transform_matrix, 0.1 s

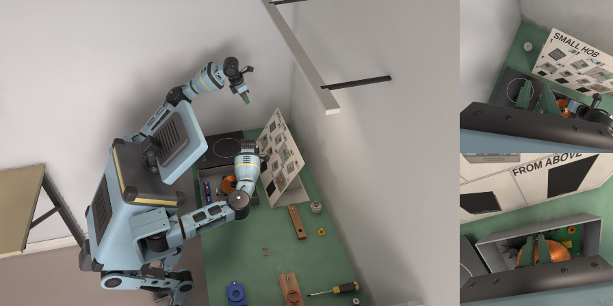R 570 27 68, 1 -1 -100, -19 -98 0, 9. L 663 270 352, 29 -1 -96, 0 -100 1, 22. Base. Camera 122 -1174 1454, 21 70 -68, 93 -35 -8
right matrix: 0.981 -0.192 0.006 0.570 -0.192 -0.981 -0.006 0.027 0.007 0.004 -1.000 0.068; gripper: 0.009
left matrix: 0.956 0.000 0.294 0.663 0.004 -1.000 -0.012 0.270 0.294 0.013 -0.956 0.352; gripper: 0.022
base: 0.000 0.000 0.000

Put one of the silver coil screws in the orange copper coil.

right matrix: 0.981 -0.193 0.007 0.570 -0.193 -0.981 -0.006 0.027 0.008 0.004 -1.000 0.058
left matrix: 0.956 0.000 0.294 0.663 0.004 -1.000 -0.012 0.270 0.294 0.013 -0.956 0.353
